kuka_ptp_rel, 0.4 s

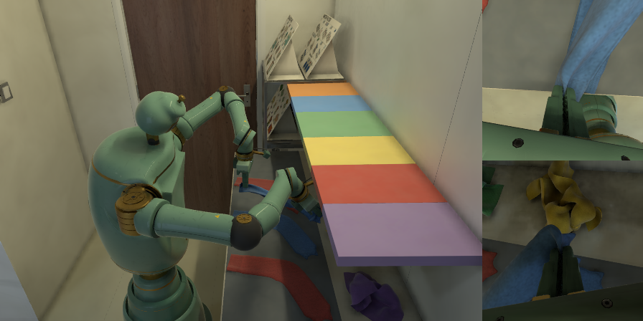R joints 99 21 -92 89 81 -75 75, 634 -26 992, 57 22 -79, 36 -93 0, 3. L joints 126 45 -114 130 129 -90 95, 377 175 988, -1 0 -100, -18 -98 0, 3. Torso joints 289. Base. Camera 401 -1029 1767, -3 87 -49, 100 1 -3

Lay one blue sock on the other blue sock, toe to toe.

R: PTP_REL {A1 -2.49, A2 -5.67, A3 -0.34, A4 -10.27, A5 3.34, A6 0.49, A7 -5.70}
R: GRIP(1.0)
L: PTP_REL {A1 -4.45, A2 0.92, A3 -1.57, A4 -1.42, A5 -6.16, A6 1.87, A7 -1.18}
L: GRIP(1.3)
